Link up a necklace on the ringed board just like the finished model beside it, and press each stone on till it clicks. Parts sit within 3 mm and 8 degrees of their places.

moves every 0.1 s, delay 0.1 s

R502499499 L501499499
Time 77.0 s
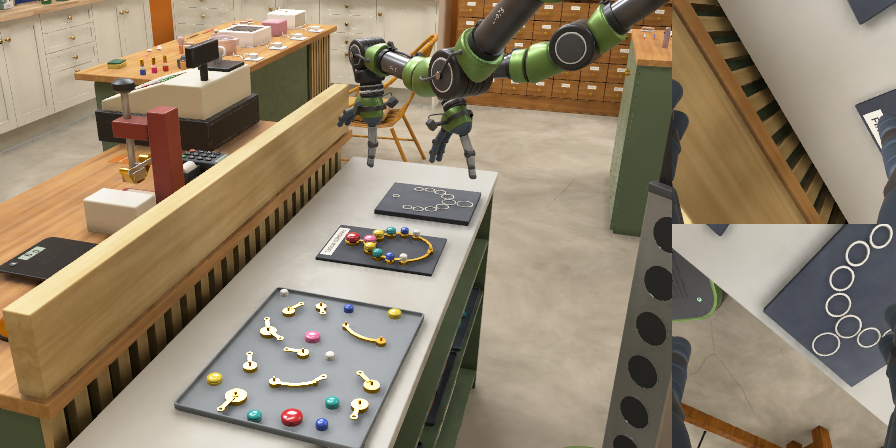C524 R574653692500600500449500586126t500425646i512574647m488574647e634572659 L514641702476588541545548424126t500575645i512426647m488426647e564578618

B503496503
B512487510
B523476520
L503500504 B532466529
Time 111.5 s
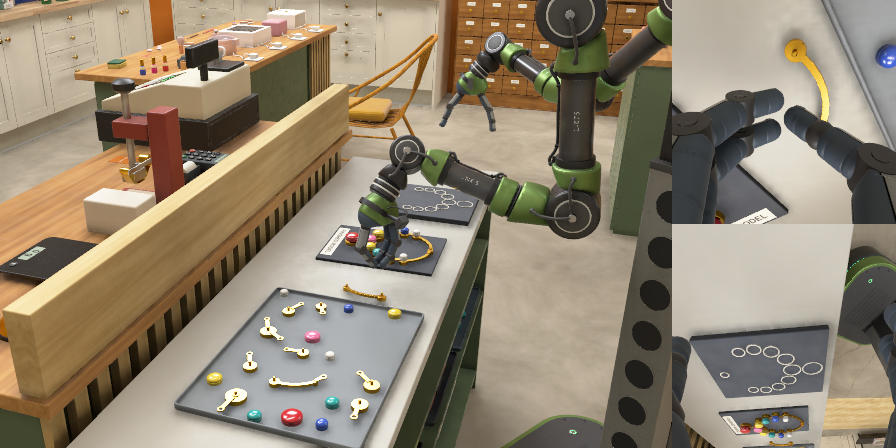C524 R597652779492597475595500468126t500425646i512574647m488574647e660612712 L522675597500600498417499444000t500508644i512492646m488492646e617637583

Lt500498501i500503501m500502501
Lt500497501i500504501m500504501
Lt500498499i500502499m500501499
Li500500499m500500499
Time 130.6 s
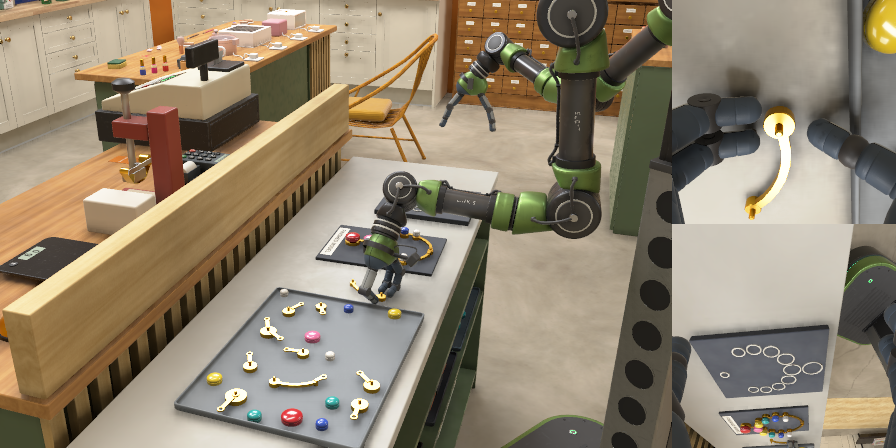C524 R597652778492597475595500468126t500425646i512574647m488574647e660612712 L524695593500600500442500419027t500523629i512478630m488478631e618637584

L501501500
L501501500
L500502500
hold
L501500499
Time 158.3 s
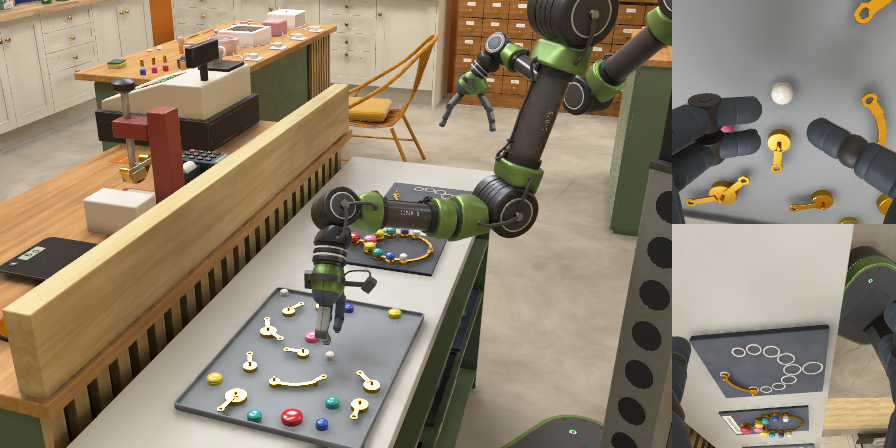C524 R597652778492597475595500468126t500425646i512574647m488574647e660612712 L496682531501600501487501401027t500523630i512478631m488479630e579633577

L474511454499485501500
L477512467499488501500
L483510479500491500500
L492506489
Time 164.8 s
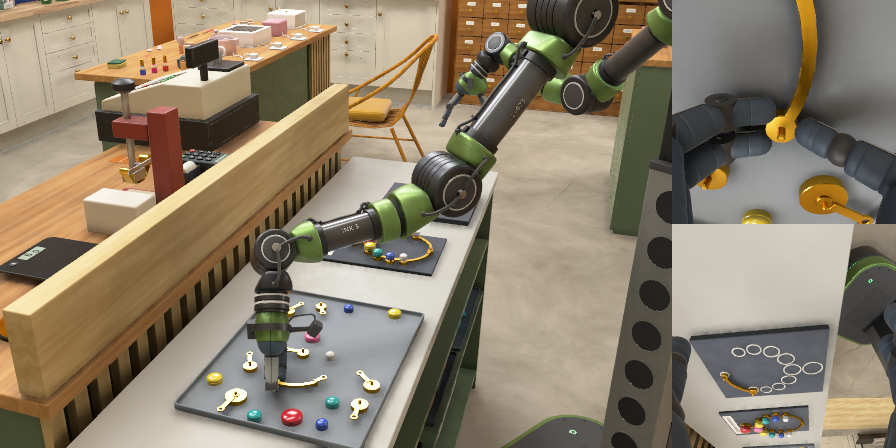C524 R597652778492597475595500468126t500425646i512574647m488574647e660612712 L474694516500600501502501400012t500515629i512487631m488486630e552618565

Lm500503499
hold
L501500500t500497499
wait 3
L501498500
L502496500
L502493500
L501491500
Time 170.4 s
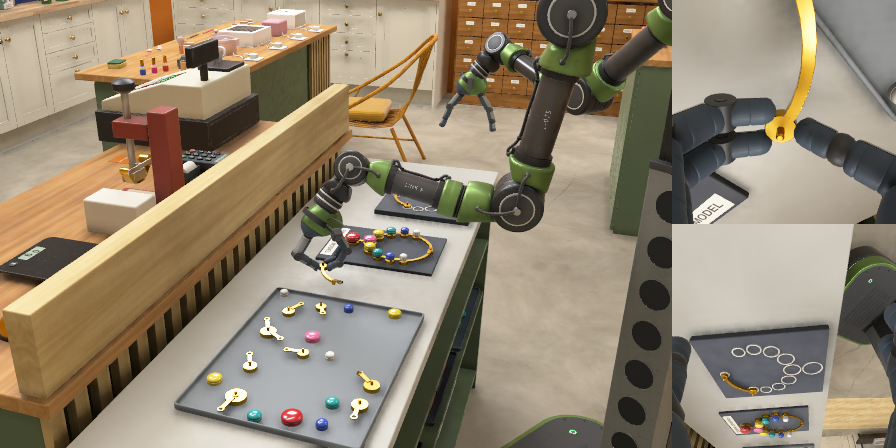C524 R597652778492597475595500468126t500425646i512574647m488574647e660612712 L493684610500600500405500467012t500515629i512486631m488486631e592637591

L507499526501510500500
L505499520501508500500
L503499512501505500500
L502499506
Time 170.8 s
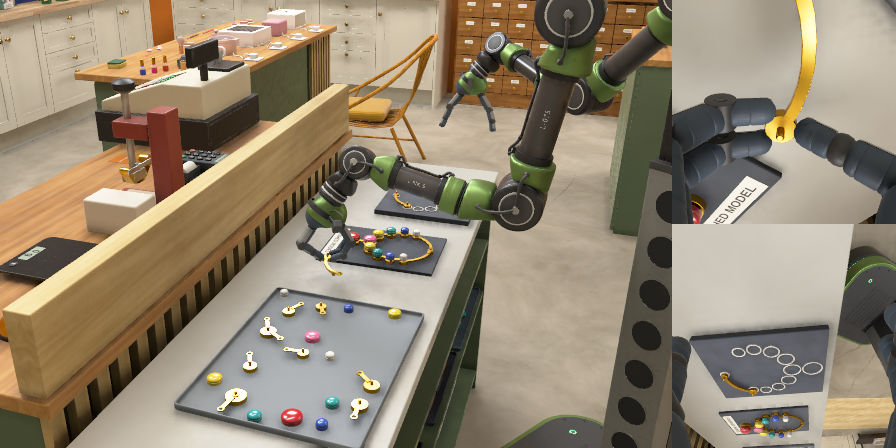C524 R597652779492597475595500468126t500425646i512574647m488574647e660612712 L495684619500600500402500479012t500515629i512486631m488486631e593637592

hold
hold
hold
hold
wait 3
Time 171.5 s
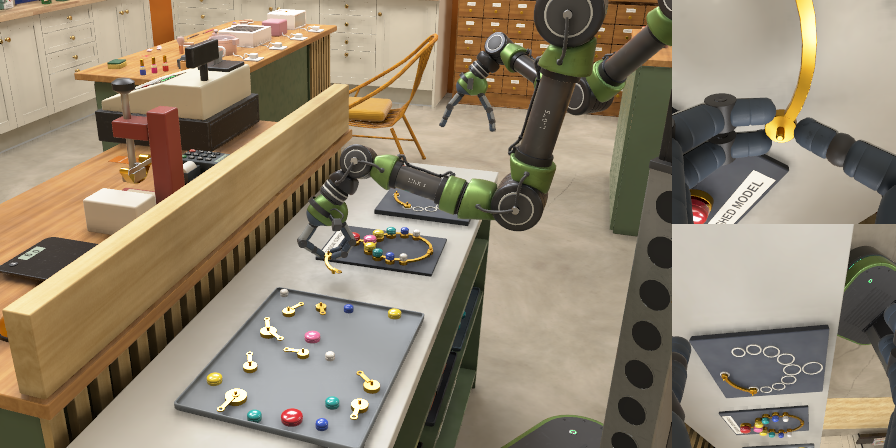C524 R597652778492597475595500468126t500425646i512574647m488574647e660612712 L496684620500600501402500480012t500515629i512486631m488486631e593637592

hold
L501499500500501500500
L501499502
L501499506500502500500t500498500m500504498
L501499512500503500500
L502498519500505500500
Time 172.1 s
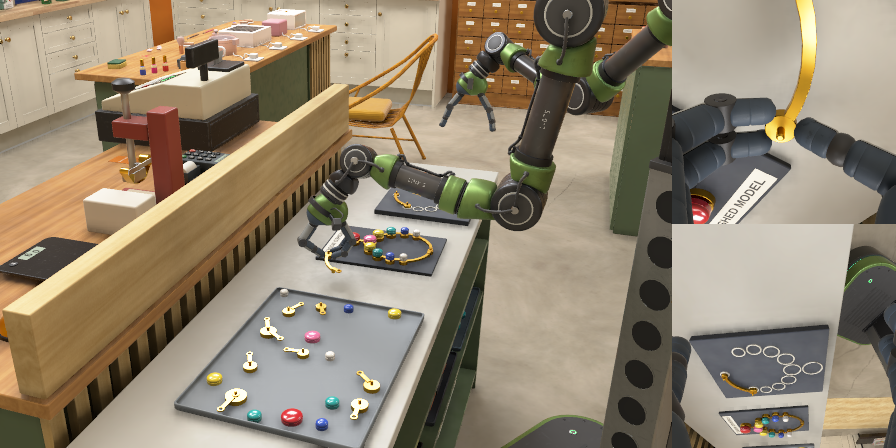C524 R597652778492597475595500468126t500425646i512574647m488574647e660612712 L496684623500600500402500483012t500515629i512487631m488486631e593637592

L503498525500506500500
L505498529500507500500
L506498532500508500500
L506498532500508500500
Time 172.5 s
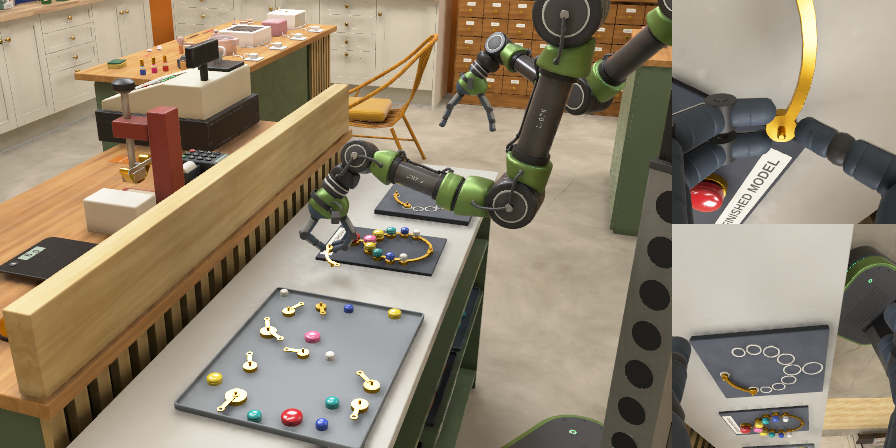C524 R597652779492597475595500468126t500425646i512574647m488574647e660612712 L497683633500600500400500491012t500515630i512487630m488486631e591636594

L505497532500508500500
L504497533501508500500
L504497533501508500500
L504499533501508500500
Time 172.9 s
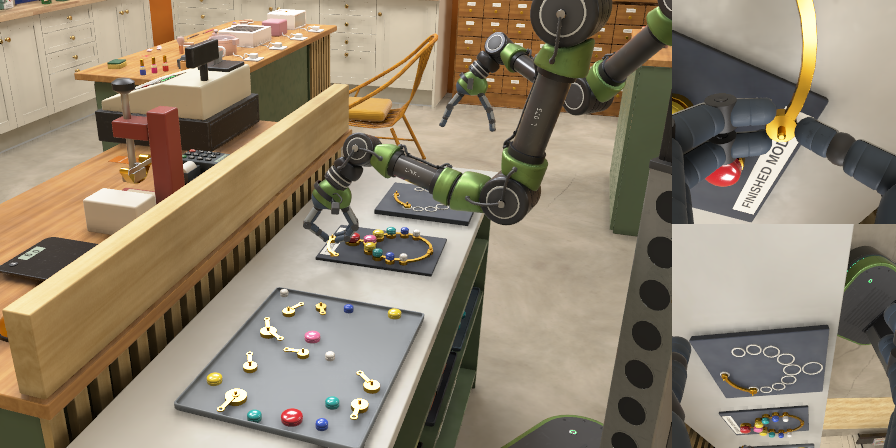C524 R597652778492597475595500468126t500425646i512574647m488574647e660612712 L498683645500600500400500501012t500515630i512487630m488486631e589636598

L504499533500508500500
L504498533500508500500
L505497532500508500500
L506497532501508500500
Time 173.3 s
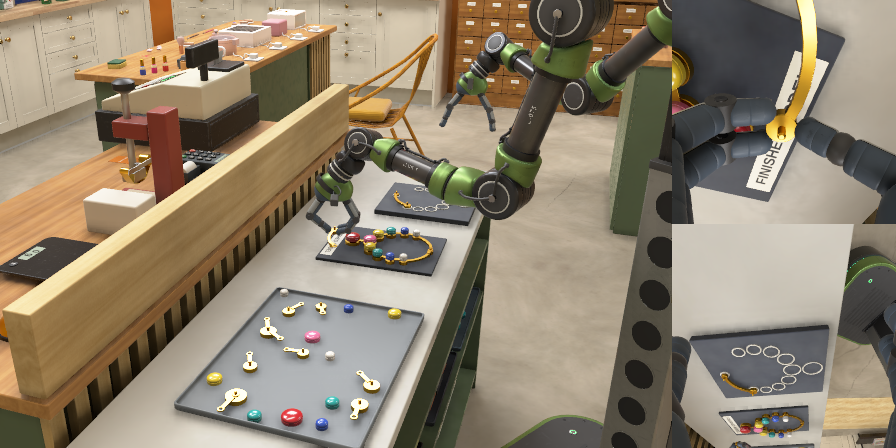C524 R597652779492597475595500468126t500425646i512574647m488574647e660612712 L499682655500600500400500509012t500515630i512487630m488486631e586635602

L508498532501508500500
L510498531501508500500
L512498530500509500500
L515499529500509500500
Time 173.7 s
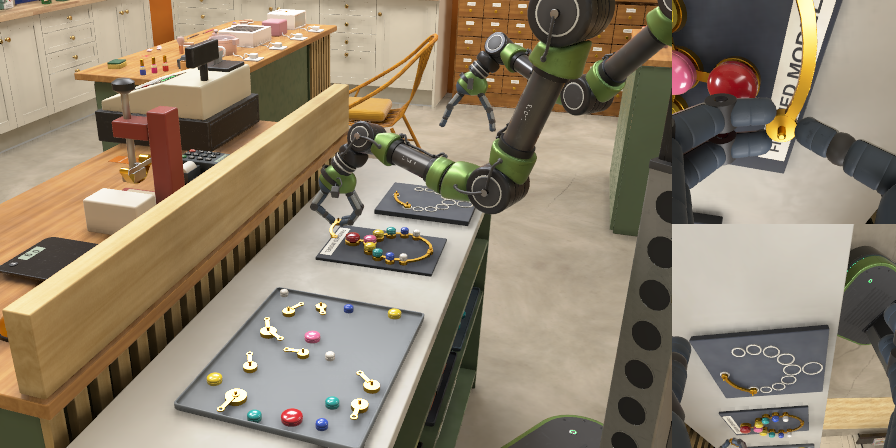C524 R597652779492597475595500468126t500425646i512574647m488574647e660612712 L502682666500600500402500519012t500515630i512487630m488486631e584634606

L516499528500509500500
L518500528500508500500
L519499527500508500500
L520499526500509500500t500497498i500501500
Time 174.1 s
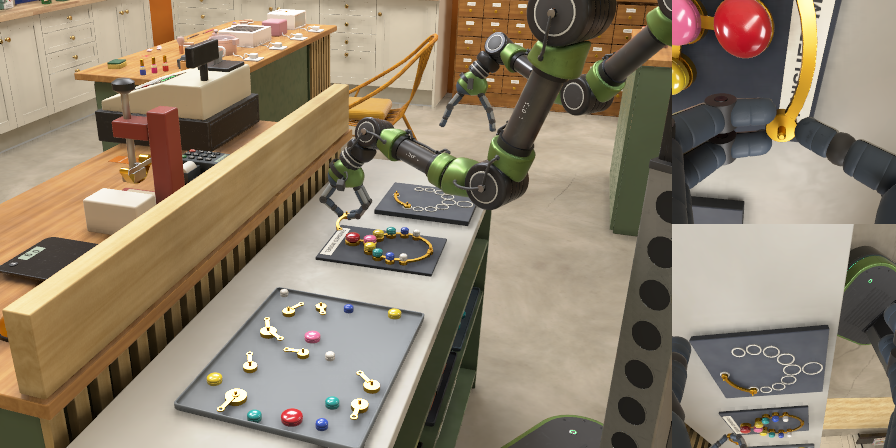C524 R597652779492597475595500468126t500425646i512574647m488574647e660612712 L508682676500600499404500529012t500515630i512487630m488486631e585633609

L521498525501509500500
L520499525501509500500
L520499525500508499500
L520500525500508499500
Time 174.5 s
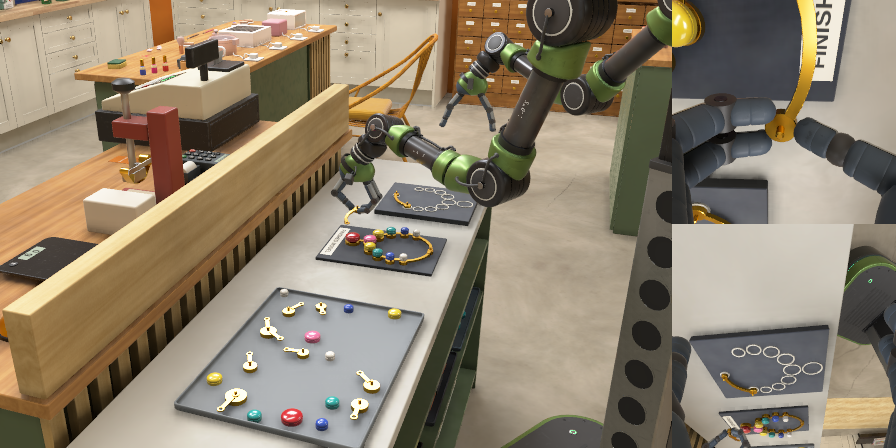C524 R597652779492597475595500468126t500425646i512574647m488574647e660612712 L515682685500600500408500539011t500515629i512486631m488486631e586632611

L520500525500509499500
L520500525500509500500
L520499526500509500500
L520499526500508500500
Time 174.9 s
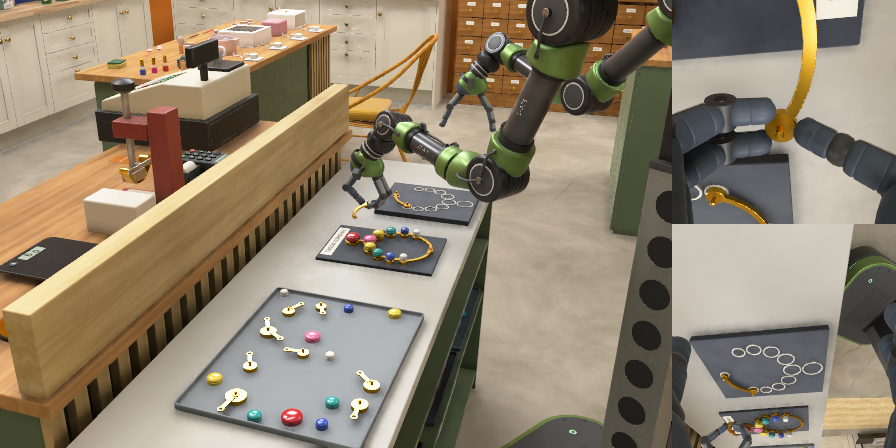C524 R597652779492597475595500468126t500425646i512574647m488574647e660612712 L521682694501600499413501549011t500515629i512486631m488486631e586631615

L520499526500508500500
L520500526500509500500
L520500526500509500500
L521500526500509499500
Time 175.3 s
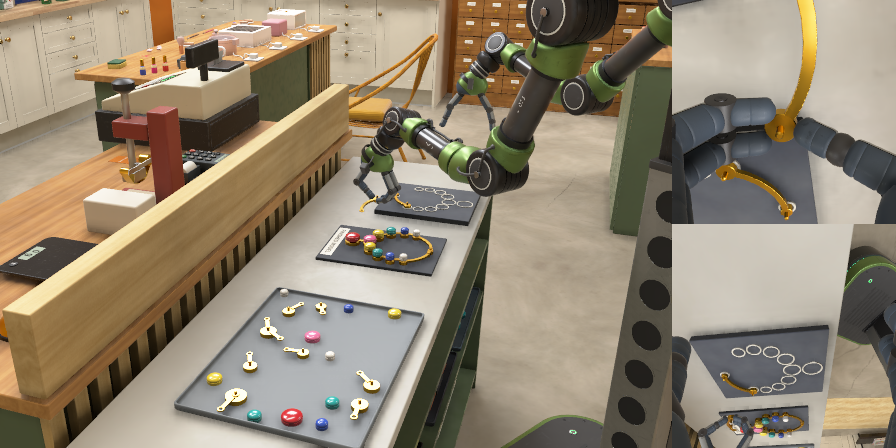C524 R597652779492597475595500468126t500425646i512574647m488574647e660612712 L529682705500600498419501559011t500515629i512486631m488486631e586630620

L521500526500508499500
L521500526500508500500
L520499526500509500500
L521499525500509500500
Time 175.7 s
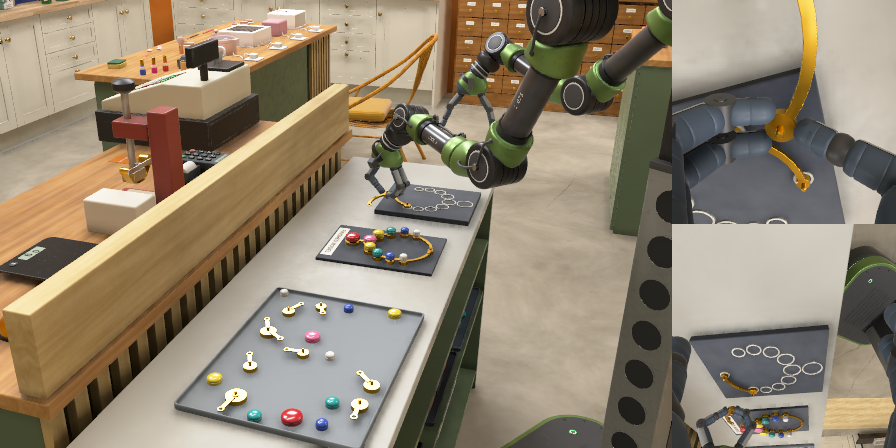C524 R597652779492597475595500468126t500425646i512574647m488574647e660612712 L536682714501600498425502567011t500515629i512486631m488486631e587628625

L522499525500509500500
L522499525501508500500
L521499525501508500500
L520498525500509500500
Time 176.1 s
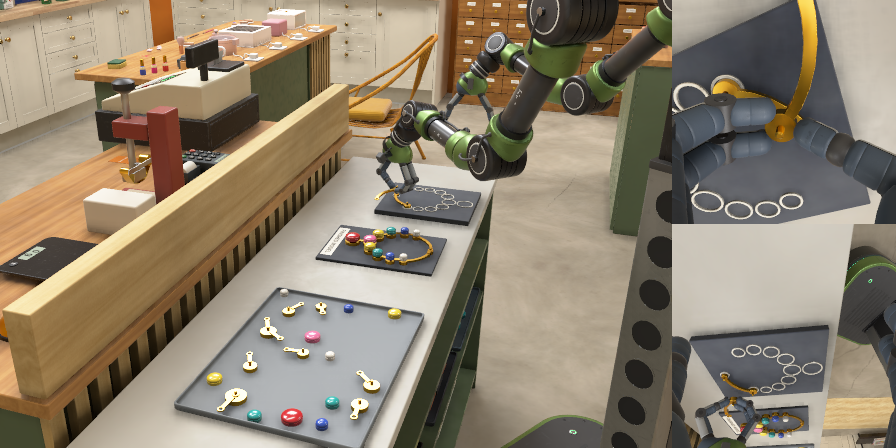C524 R597652779492597475595500468126t500425646i512574647m488574647e660612712 L544682724500600498432502574011t500515629i512486631m488486631e588625630

L520498526500509500500
L519498526500509500500
L520500525500508499500
L519500525500508500500
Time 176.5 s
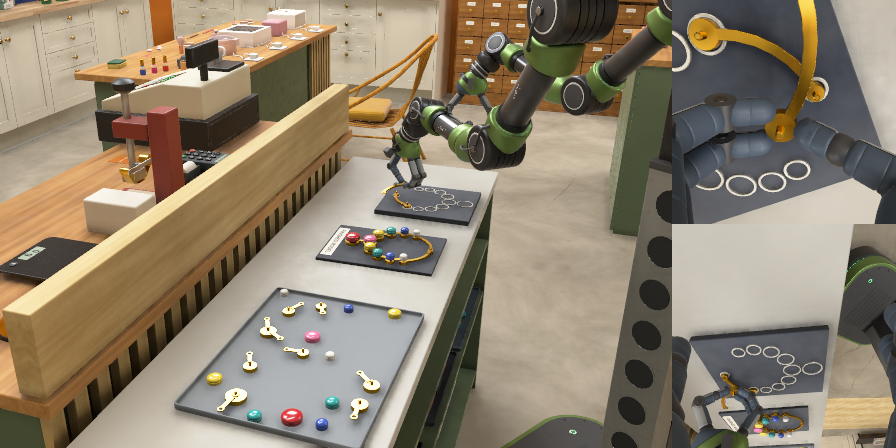C524 R597652779492597475595500468126t500425646i512574647m488574647e660612712 L549682732500600497440502580011t500515629i512486631m488486631e588621637

L519501525500508500500
L519504524500507500500
L518508521500505500500t500499500i500502499
L515510516m500502498
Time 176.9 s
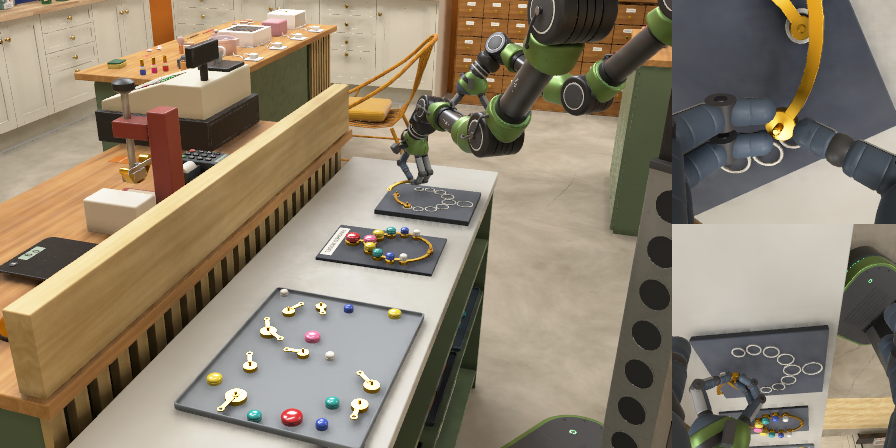C524 R597652779492597475595500468126t500425646i512574647m488574647e660612712 L556684741500600496447503585010t500514628i512486631m488486630e589616645

L511510511
L508507506
L504503504m500502499
hold
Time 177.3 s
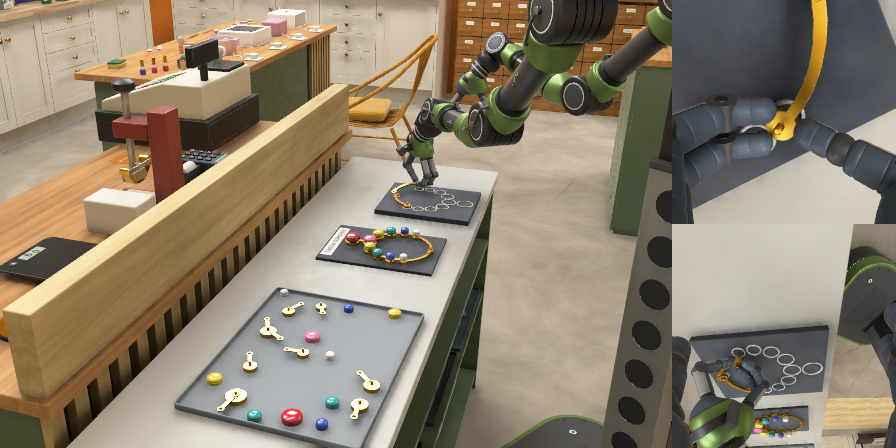C524 R597652779492597475595500468126t500425646i512574647m488574647e660612712 L559687744500600496447503585011t500515629i512487631m488486630e590613649

hold
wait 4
L499498498
hold
Lt500498499
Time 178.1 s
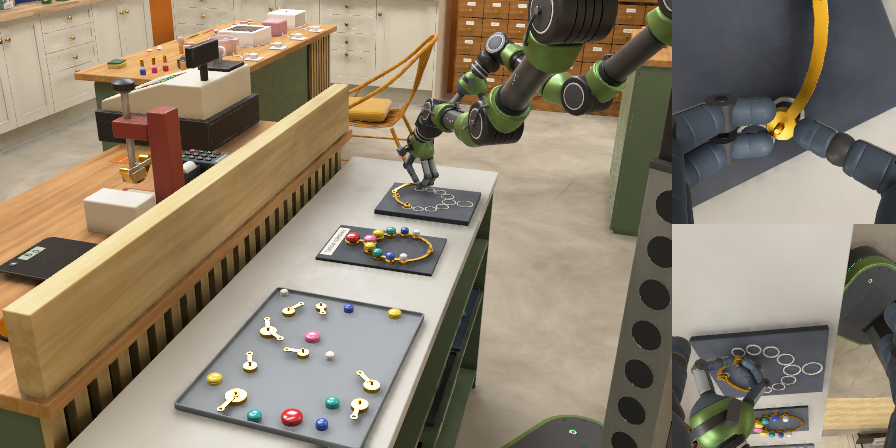C524 R597652779492597475595500468126t500425646i512574647m488574647e660612712 L559687745500600497447503585011t500515629i512487631m488486630e590613649

L500499498
hold
Li500502498
hold
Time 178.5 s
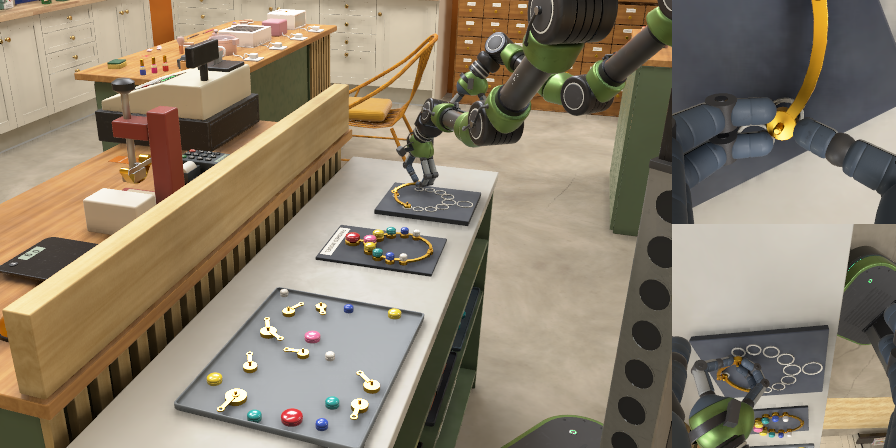C524 R597652779492597475595500468126t500425646i512574647m488574647e660612712 L559687744500600497447503585011t500514629i512487631m488486630e590613649

Li500503498
L500499498499500501500
L500499498497501502500
L500498498496501503500
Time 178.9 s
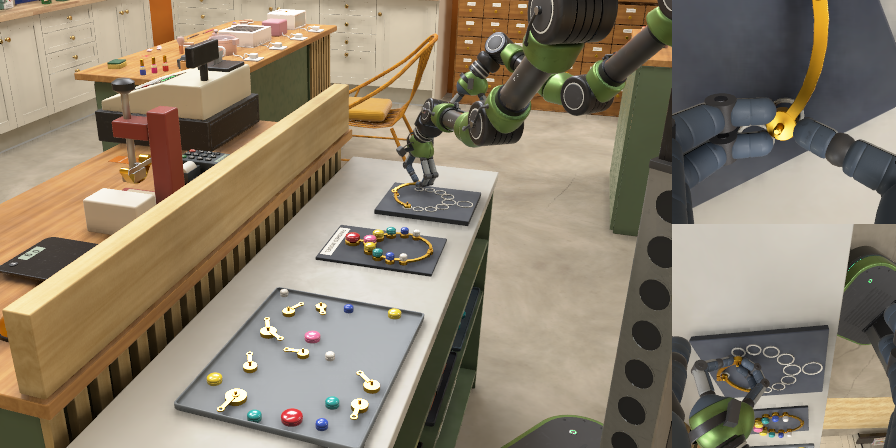C524 R597652779492597475595500468126t500425646i512574647m488574647e660612712 L559687744499600496447503585011t500514629i512487631m488486630e590613649

L500498499496500503500
L500499499496499503500
L501499499497498502500
L501499499497497501500
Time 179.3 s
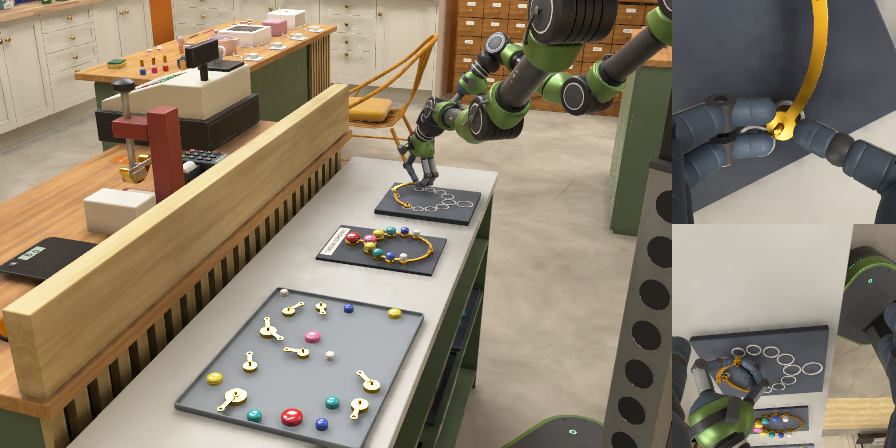C524 R597652779492597475595500468126t500425646i512574647m488574647e660612712 L559687744496599491447506585011t500514629i512487631m488486630e590610653

L501499498498496499500
L500499498498495499500
L500499498498495499500
L500499499498495499500
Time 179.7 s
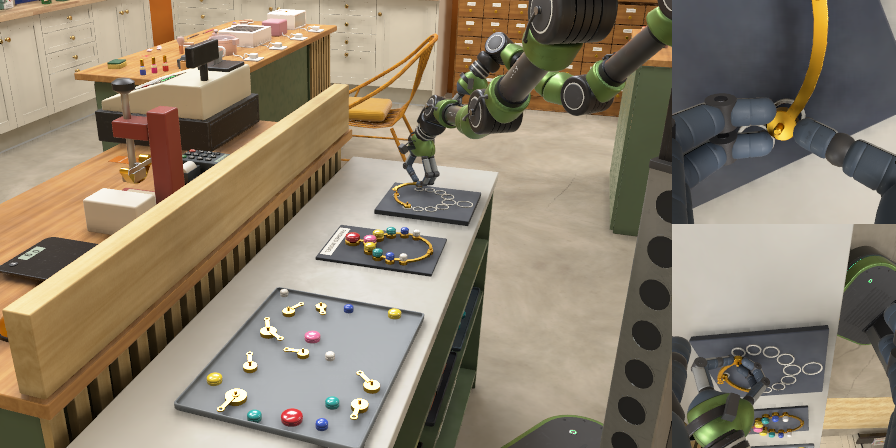C524 R597652779492597475595500468126t500425646i512574647m488574647e660612712 L559687744497599488443508582011t500514629i512487631m488486630e590607655

L500499499499496499500
L500499499499496499500
hold
hold
